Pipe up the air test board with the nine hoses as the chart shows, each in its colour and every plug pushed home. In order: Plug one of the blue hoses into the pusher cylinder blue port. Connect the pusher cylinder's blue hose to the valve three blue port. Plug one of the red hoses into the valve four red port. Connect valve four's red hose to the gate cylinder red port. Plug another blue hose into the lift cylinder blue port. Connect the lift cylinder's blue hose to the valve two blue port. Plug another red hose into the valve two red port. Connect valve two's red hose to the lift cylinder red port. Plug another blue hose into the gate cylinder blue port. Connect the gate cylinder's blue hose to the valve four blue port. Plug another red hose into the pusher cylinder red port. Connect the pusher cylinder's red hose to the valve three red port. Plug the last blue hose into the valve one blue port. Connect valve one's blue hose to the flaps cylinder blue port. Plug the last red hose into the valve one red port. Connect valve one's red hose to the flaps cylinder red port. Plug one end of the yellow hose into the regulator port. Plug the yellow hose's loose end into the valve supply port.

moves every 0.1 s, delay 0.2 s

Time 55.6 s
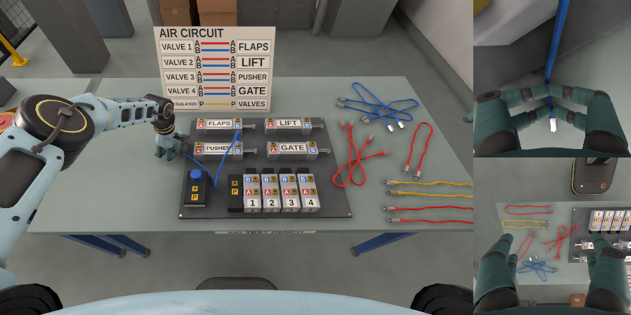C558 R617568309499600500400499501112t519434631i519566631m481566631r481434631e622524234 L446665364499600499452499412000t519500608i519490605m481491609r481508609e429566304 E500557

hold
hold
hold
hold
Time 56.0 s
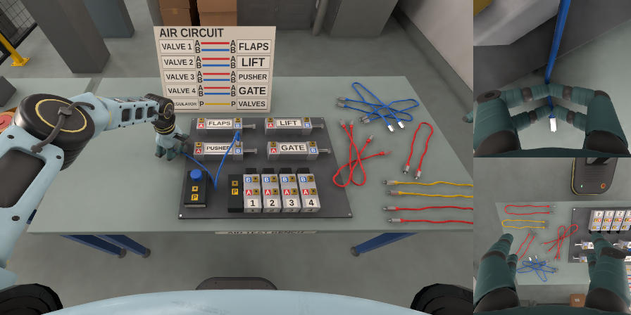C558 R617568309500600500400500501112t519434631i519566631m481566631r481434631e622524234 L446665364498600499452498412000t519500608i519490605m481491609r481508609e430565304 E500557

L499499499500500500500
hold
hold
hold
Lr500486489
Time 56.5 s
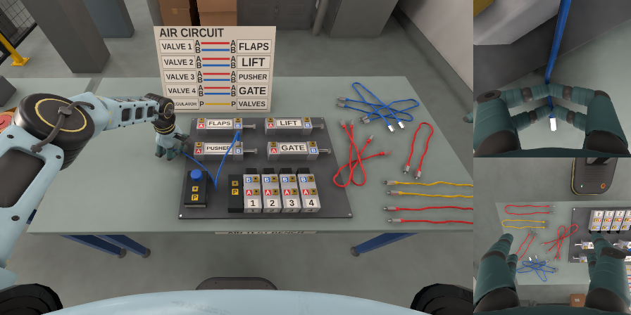C558 R617568309500600500400500501112t519434631i519566631m481566631r481434631e622524233 L446665363498600499452498412000t519500608i519490605m481491609r481508609e430565304 E500557

Lt500498497i500505498m500510492r500490492
Lt500508500i500499502m500501497r500499497
Lt500514501i500495504m500494499r500506499
Lt500514501m500493500r500507500
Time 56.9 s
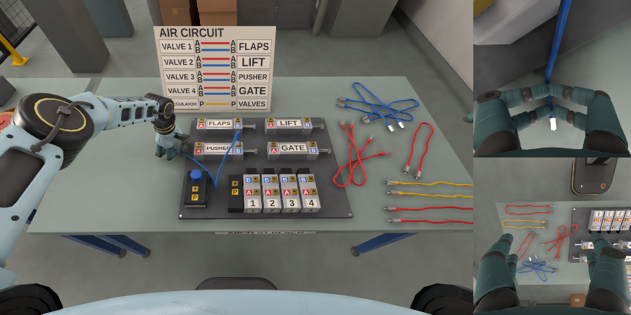C558 R617568309500600500400500501112t519434631i519566631m481566631r481434631e622524233 L446665363498600499452498412000t519500608i519490605m481491609r481508609e430565304 E500557

Lt500508501i500494504m500493501r500508501
Li500495504m500497501r500503501
Li500497502
L499500498i500500501
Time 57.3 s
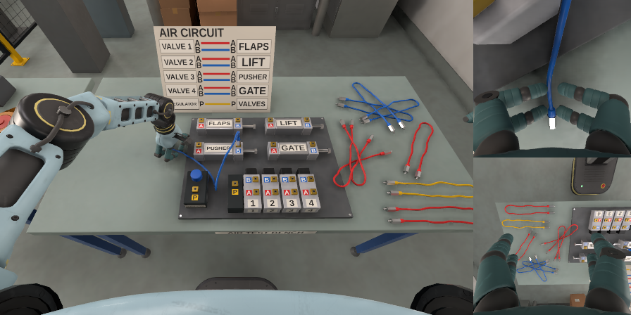C558 R617568309500600500400500501112t519434631i519566631m481566631r481434631e622524233 L446665363498600499452498412013t519515609i519486608m481485609r481515609e430565304 E500557

L498503498500500499500i500501499
L495507499500500498500
L494507500
L493506500e499512495
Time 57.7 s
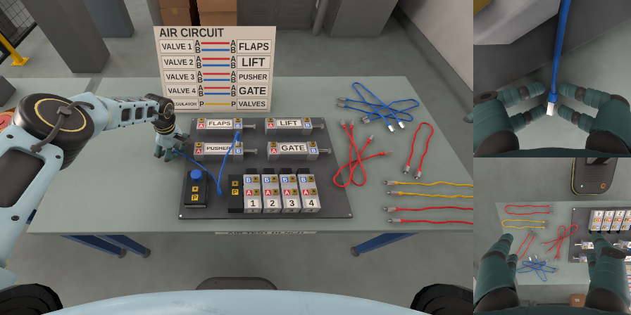C558 R617568309500600500400500501112t519434631i519566631m481566631r481434631e622524233 L446666363499600499452498412015t519515609i519484610m481484609r481515609e430565304 E500557

L493506500501500499500
L492507501
hold
Lt500501502i500499502r500502502
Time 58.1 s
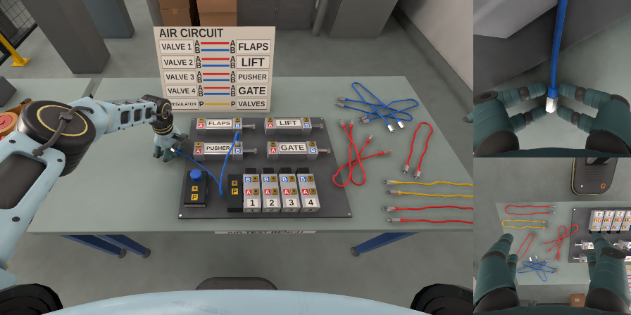C558 R617568309499600500400499501112t519434631i519566631m481566631r481434631e622524234 L444666365500600499452500412013t519515608i519485608m481485608r481514608e428568304 E500557

L496506499m500498503
Lr500503503
Lt500502503i500498503
Lm500497503r500503503
hold
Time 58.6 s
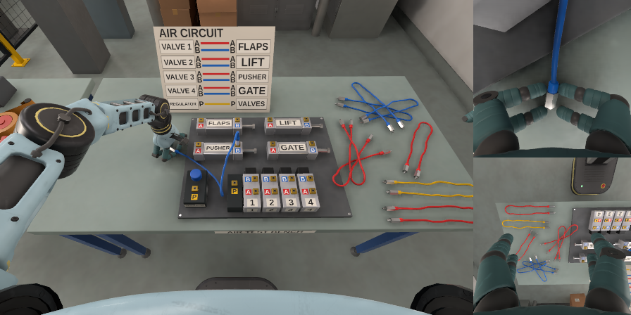C558 R616568310499600500400499501112t519434631i519566631m481566631r481434631e622524235 L443666365501600500452500412012t519514608i519486608m481486608r481514608e428569304 E500557

Lt500503503m500497504r500503504
Li500497503r500504504
Lt500497502i500503502m500503502r500497502
L497507498499501500500t500496501i500504501m500504501r500496501
Lt500497500i500502500m500505500
Lt500502500i500499500m500500501r500495500
L498507498
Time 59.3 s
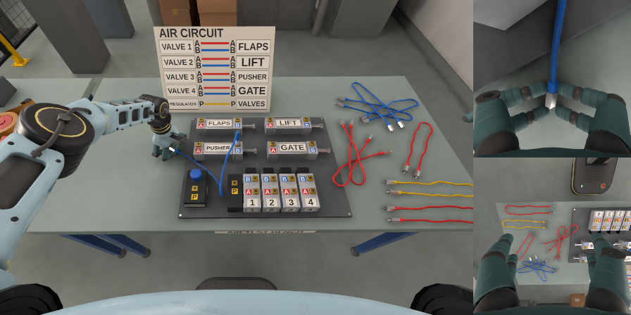C558 R616568310499600500400499501112t519434631i519566631m481566631r481434631e622524235 L443666365501600500452500412009t519512609i519487609m481489609r481511609e428569304 E500557

Lm500498501r500496501
Lr500496501
Lt500498500i500504499m500503499r500498499
Lt500495497i500509495m500509495r500495495
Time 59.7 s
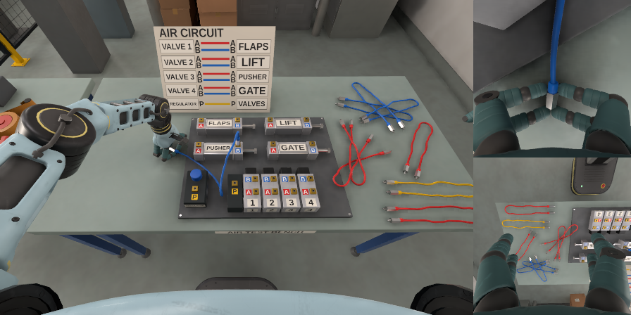C558 R617568310499600500400499501112t519434631i519566631m481566631r481434631e622524234 L443666365501600500452500413010t519513607i519487607m481490607r481506607e428569303 E500557

Lt500492495i500513491m500512491r500491492
Li500511493m500510493r500492493
Lm500506497r500495497
L499503498t500493497r500494495
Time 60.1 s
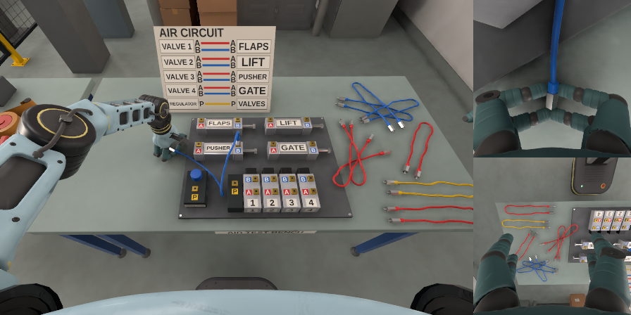C558 R617568309500600500400500501112t519434631i519566631m481566631r481434631e622524234 L443667365501600499452500413007t519512606i519489606m481494605r481503605e429569303 E500557

L499499498
L499494498
L499492498
L499492498t500493495m500508494
L499494498
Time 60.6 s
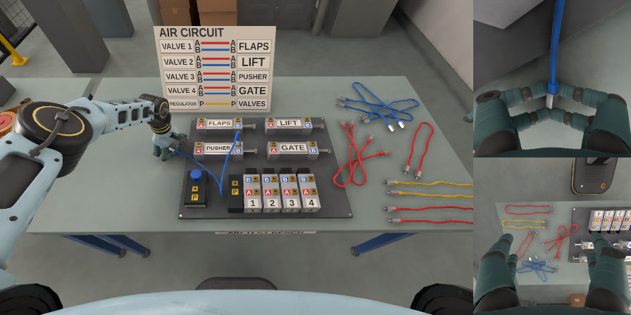C558 R617568309500600500400500501112t519434631i519566631m481566631r481434631e622524233 L443666364501600499451500413008t519512607i519488607m481493606r481503605e428568303 E500557

hold
hold
hold
hold
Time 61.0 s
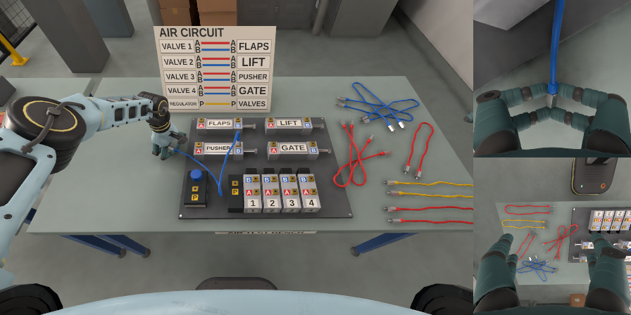C558 R617568309500600500400500501112t519434631i519566631m481566631r481434631e622524233 L443664364500600499451500413007t519512607i519488607m481493606r481504606e427566303 E500557

L500501498501500500500
L500502498501500501500
L499504498
L499504498
L499503498
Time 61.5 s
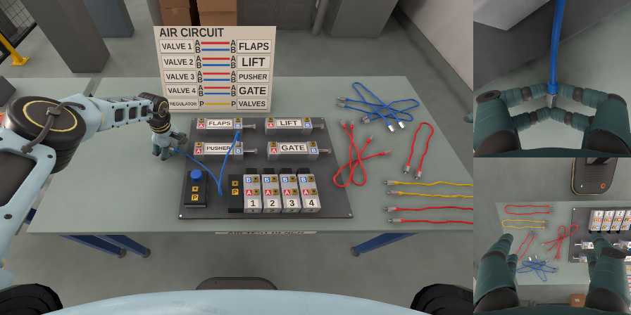C558 R617568309500600500400500501112t519434631i519566631m481566631r481434631e622524233 L443665364500600500452500413007t519512607i519488607m481493606r481504606e427566303 E500557

hold
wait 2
L499500499t500497498i500506496m500504497r500496497
L499500499500499499500t500500501i500500499m500500501r500499500
Lt500502500i500498500m500498500r500502500
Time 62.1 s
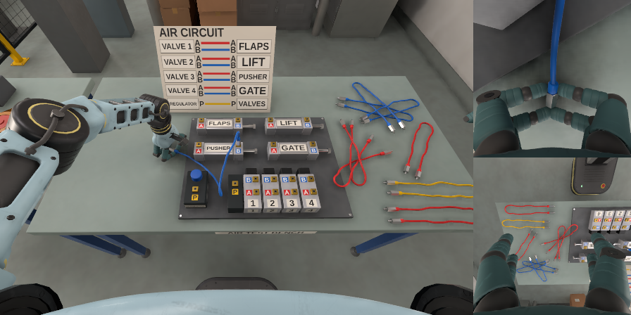C558 R617568309500600500400500501112t519434631i519566631m481566631r481434631e622524233 L443666364500600500451500413007t519512607i519488607m481493606r481504606e427567303 E500557

Lt500504500i500496500m500495500r500505500
Lt500509500i500492500m500488501r500514501
Lt500509501i500491501m500486502r500514503
L499500498t500504501i500495501m500491502r500511503
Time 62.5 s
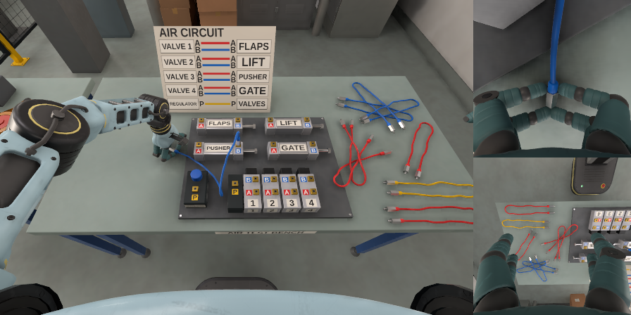C558 R617568309500600500400500501112t519434631i519566631m481566631r481434631e622524233 L443666364500600500452500412013t519515608i519486608m481491606r481506606e427567303 E500557

L499501498r500506502
Lt500499501m500499501
Li500500501r500503501
hold
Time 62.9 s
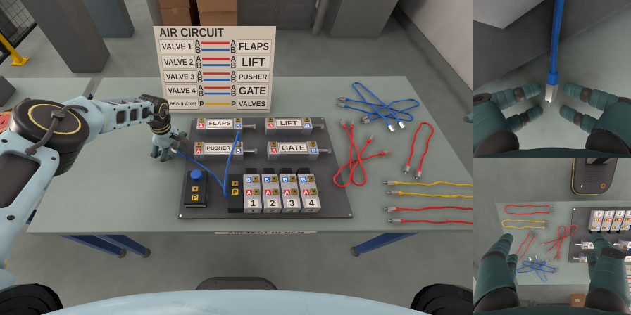C558 R617568309500600500400500501112t519434631i519566631m481566631r481434631e622524233 L443666364500600500452500412026t519521608i519479608m481480608r481519608e427567303 E500557

Lt500500501
Lm500499501r500502501
Li500500501
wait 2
L499499498
L499495498
L500492498m500499501r500501501
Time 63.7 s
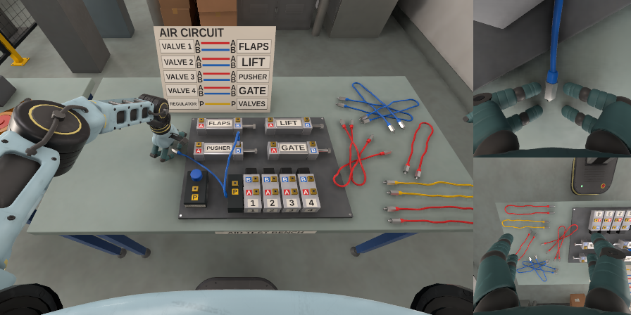C558 R617568309500600500400500501112t519434631i519566631m481566631r481434631e622524234 L443666364500600500452500412026t519521609i519479609m481479609r481521609e427567303 E500557

L500489498r500499500
L500488497m500500499r500499500e500485503
L499488497e502484504
L500489497e504484504
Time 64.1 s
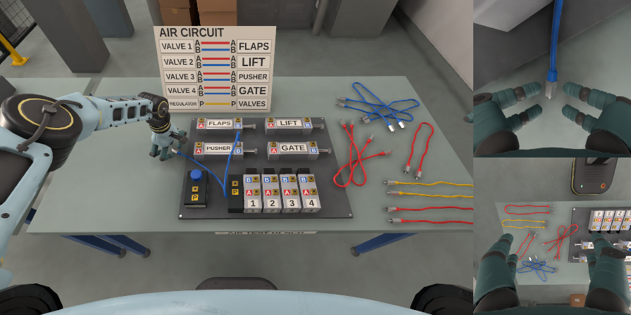C558 R617568309500600500400500501112t519434631i519566631m481566631r481434631e622524233 L443664364500600500452500412026t519521610i519479610m481478610r481522610e426565303 E500557

L499490497501502499500i500500499e499483501
L498490496505508494500e483482497
L497491494511516486500m500500501e462485490
L498491492519523474500e437497476
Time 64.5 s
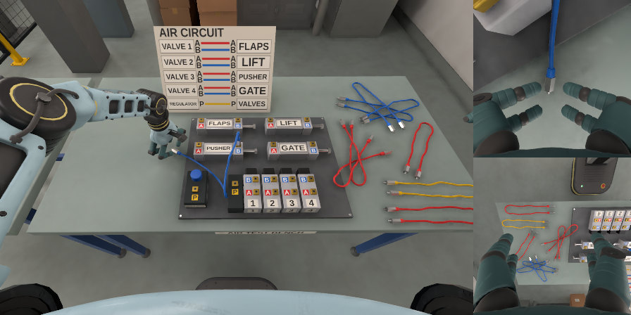C558 R617568309500600500400500501112t519434631i519566631m481566631r481434631e622524233 L444660363501600501451502413026t519521610i519479609m481479609r481521609e426559304 E500557

L501491491526526465500
L503490493535520460500
L502488496540510461500
L498487500542497468500
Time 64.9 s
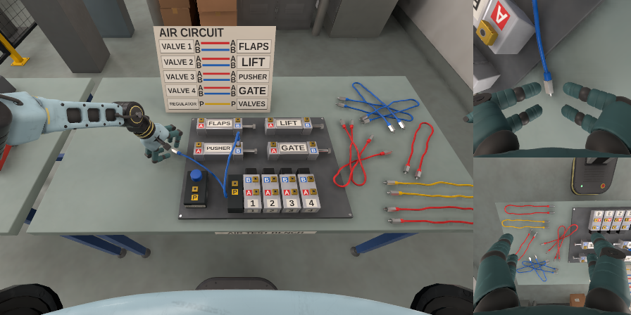C558 R617568309499600500400499501112t519434631i519566631m481566631r481434631e622524233 L445658361534592518436536432026t519521610i519479609m481479609r481521609e408556298 E500557

L495487503539486477500
L493490503532476487500
L493493503522469496500
L493495502509467505500e499520477
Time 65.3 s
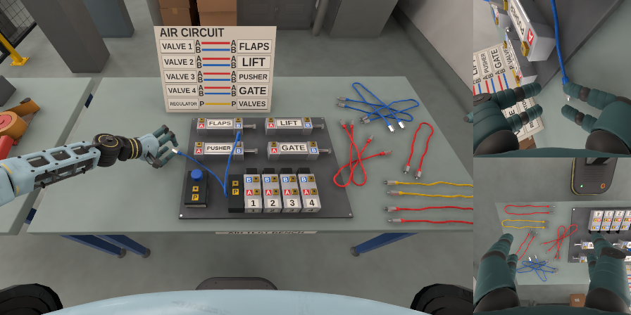C558 R617568309499600500400499501112t519434631i519566631m481566631r481434631e623524234 L448653362561558554459582459026t519521610i519479609m481479609r481521609e390575277 E500557

L496495501496469511500e500496504
L498497498482476517500e502473530
L499501493469484521500
L498501489459495521500
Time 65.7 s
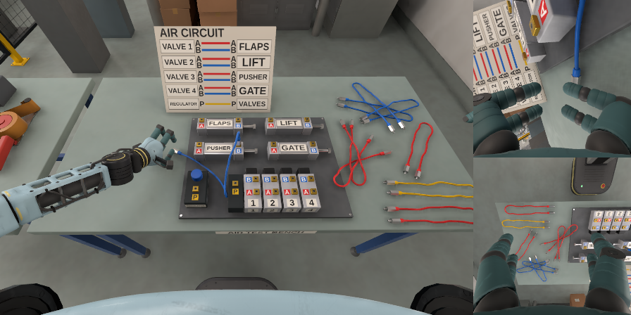C558 R617568309500600500400500501112t519434631i519566631m481566631r481434631e623524234 L446650364534554577470584454026t519521610i519479609m481479609r481521609e389583268 E500557

L499498487454503517500
L503492487459507510500
L507489488468507503500
L507491491480505500500
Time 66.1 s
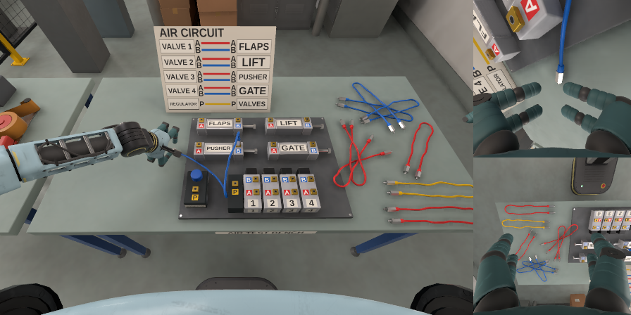C558 R617568309500600500400500501112t519434631i519566631m481566631r481434631e623524234 L445652361512587547458547423026t519521610i519479609m481479610r481521609e392570282 E500557

hold
hold
hold
hold
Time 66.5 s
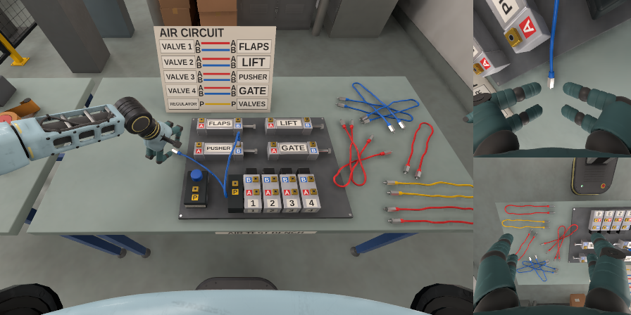C558 R617568309500600500400500501112t519434631i519566631m481566631r481434631e623524233 L447649358513596526453529417026t519521610i519479609m481479610r481521609e396566288 E500557

L503505497500506496500
L507511496500511492500
L510516495501515490500
L511517495501517489500
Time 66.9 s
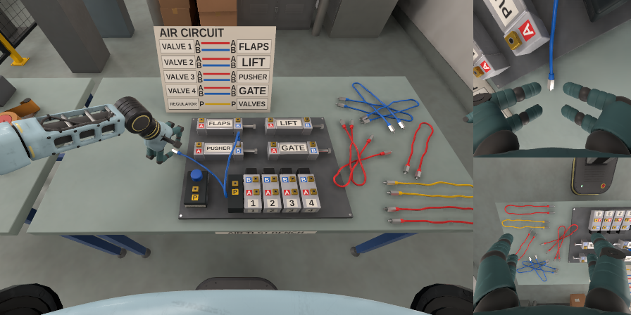C558 R617568309500600500400500501112t519434631i519566631m481566631r481434631e623524233 L448650357516596524451529418026t519521610i519479609m481479610r481521609e397566288 E500557

L512518495502517489500
L511518495501516489500
L510517498501511492500
L509517500
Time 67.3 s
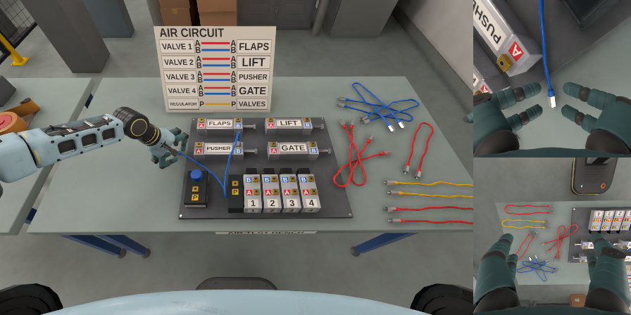C558 R617568309500600500400500501112t519434631i519566631m481566631r481434631e623524233 L452656356532592520440537429026t519521610i519479609m481479610r481521609e397570287 E500557

L507514502
L505512501
L503509501
L502506500
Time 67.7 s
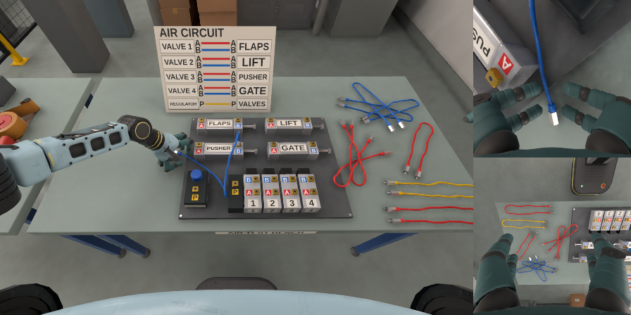C558 R617568309500600500400500501112t519434631i519566631m481566631r481434631e623524233 L455662356539591518437540434026t519521610i519479609m481479610r481521609e400575287 E500557

L501504500
hold
Lr500502502
Lr500503502
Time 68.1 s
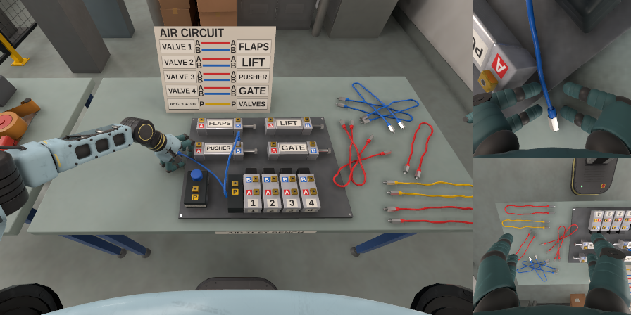C558 R617568309500600500400500501112t519434631i519566631m481566631r481434631e623524234 L456664357538591518437540434026t519521610i519479609m481479610r481519607e402577288 E500557

Lr500504503
hold
Lr500504504
Lr500505504
L499502500t500494500i500505501m500505500r500498503
L498503501i500505500r500497502
L498503502t500494500m500505500r500497502
Lt500494500i500505500m500505500r500497502
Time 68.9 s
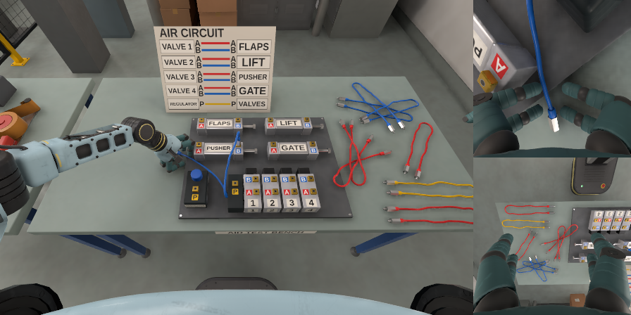C558 R617568309500600500400500501112t519434631i519566631m481566631r481434631e623524234 L456664357538591518437540434021t519518610i519481609m481481610r481518607e402577288 E500557

Lt500494499i500505500m500505499r500497502
Lt500494499i500505500m500505499r500497502
Lt500500499i500502500m500505500r500497502
Lt500497498i500503499m500504498r500498500
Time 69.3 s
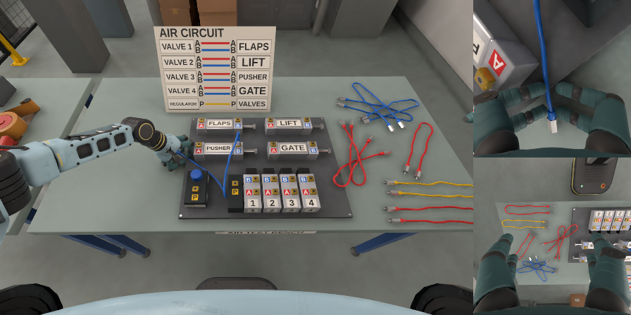C558 R617568309500600500400500501112t519434631i519566631m481566631r481434631e623524234 L456664357538591518437540434010t519512610i519485609m481487609r481512608e403577288 E500557

Lt500494496i500508495m500509494r500493496
Lt500491493i500513491m500513489r500489491
Lt500491493i500512491m500514489r500488491
L501500500i500509494m500514489
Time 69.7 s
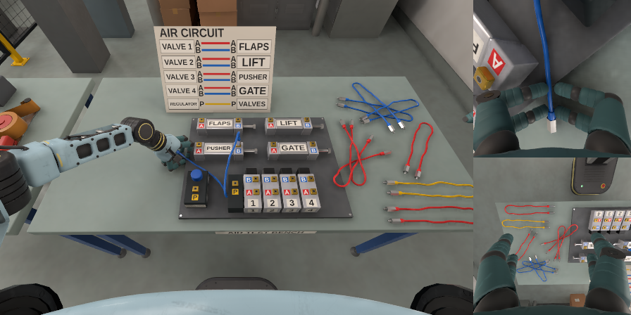C558 R617568309500600500400500501112t519434631i519566631m481566631r481434631e623524234 L455665357538591518437540434003t519509608i519490607m481488609r481510608e403577288 E500557

Lt500492495
hold
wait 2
L499485497i500509494
L496468494501500499500r500488492
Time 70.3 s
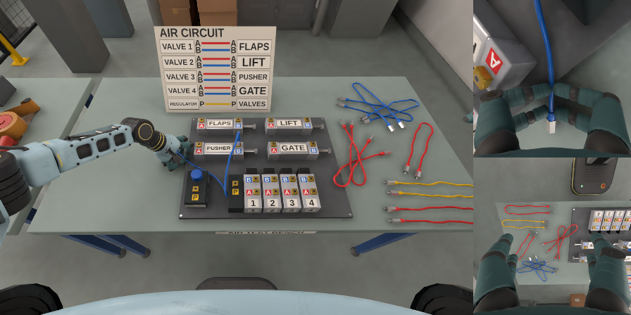C558 R617568309500600500400500501112t519434631i519566631m481566631r481434631e623524234 L455665357538591518437540434000t519508608i519491606m481489609r481510607e403577288 E500557

L498447491505498494500e468474485
L503434489510496489500m500514489e462472476
L510427488512493483500i500510493e462474470
L518426487512491479500e468479469
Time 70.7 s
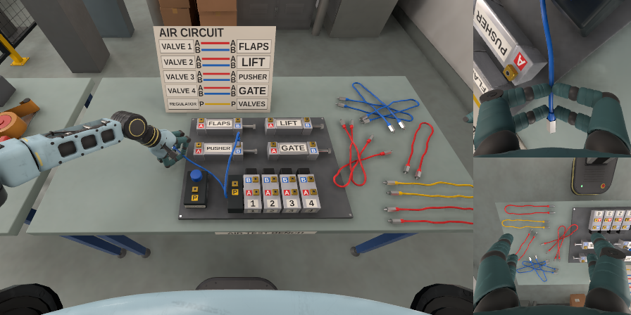C558 R617568309499600500400499501112t519434631i519566631m481566631r481434631e623524233 L455653355541589522439544434000t519507608i519491606m481489609r481510607e397573285 E500557

L528430484510491476500
L539438480507492473500
L550449474503493471500
L558460469498493468500
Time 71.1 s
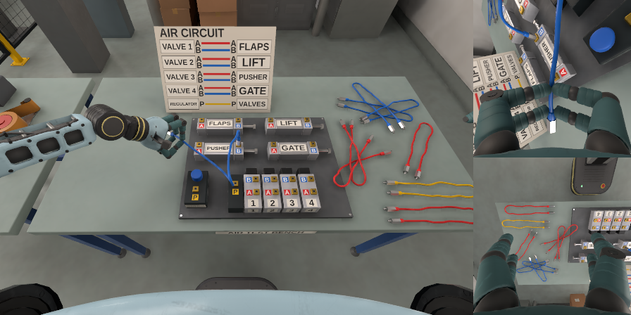C558 R617568309500600500400500501112t519434631i519566631m481566631r481434631e623525234 L462629352557573538459565437000t519507608i519491606m481489609r481510607e386565276 E500557

L564471465492494465500
L566479464487494464500e508516506
L567486463483495463500
L568491462480496463500e521535510
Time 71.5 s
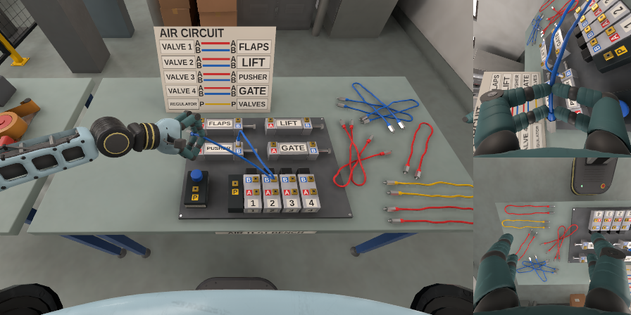C558 R617568309500600500400500501112t519434631i519566631m481566631r481434631e623524234 L482615342576550541490572431000t519507608i519492606m481489609r481510607e383566272 E500557

L566496463478497465500e527556498
L563499465477498467500
L559507468476497470500
L556517471474496472500
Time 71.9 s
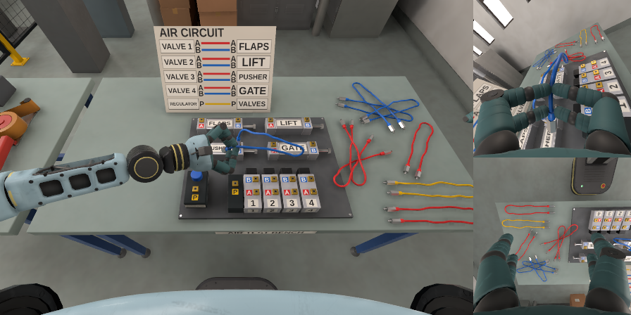C558 R617568309500600500400500501112t519434631i519566631m481566631r481434631e623524234 L505613330590525536520551416000t519507608i519492606m481489609r481510607e389576274 E500557

L552533479474494477500
L547548490476492482500
L548547504482492488500
L554534516489494493500e572524494
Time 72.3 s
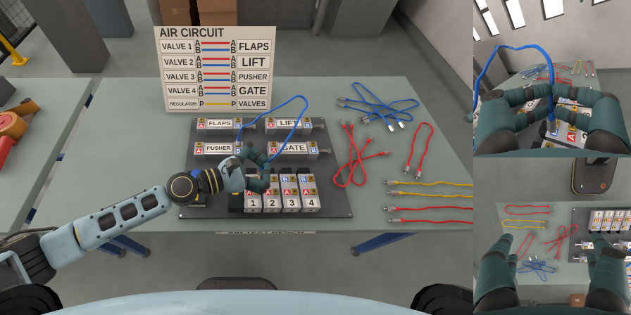C558 R617568309500600500400500501112t519434631i519566631m481566631r481434631e623524234 L524620321593507535534515407000t519507608i519492606m481489609r481510607e406604262 E500557

L554518521e562509514
L547507521
L531502514499499501500
L516500506
